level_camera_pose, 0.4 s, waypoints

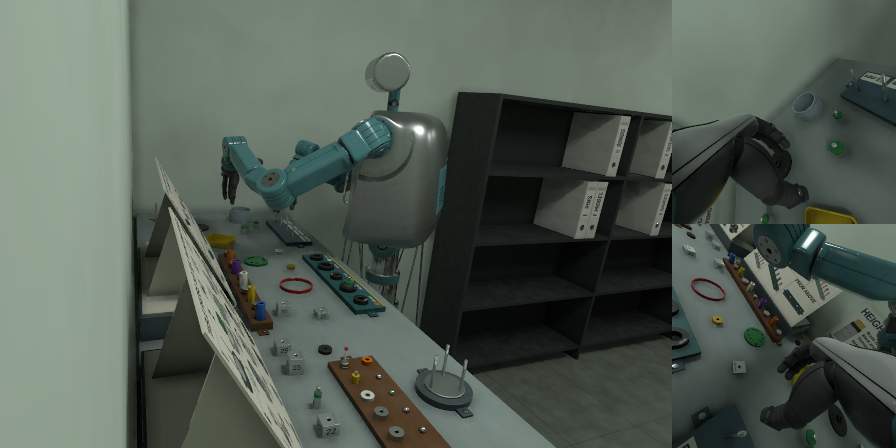R -145 375 1534, 0 100 0, -69 0 -72, 54, tips 15 12 124, 24 81 126, 6 81 125. L -343 368 1571, 0 100 0, 43 0 -90, 58, tips 15 -10 125, 24 -83 125, 6 -83 125. Base. Camera 514, 3 26 96, 100 -10 0
R464594633500600500431500428054t500500500i500500500m500500500 L414592643500600500543500410058t500500500i500500500m500500500 B500500500

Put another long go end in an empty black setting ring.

Rt500499500 B505495481
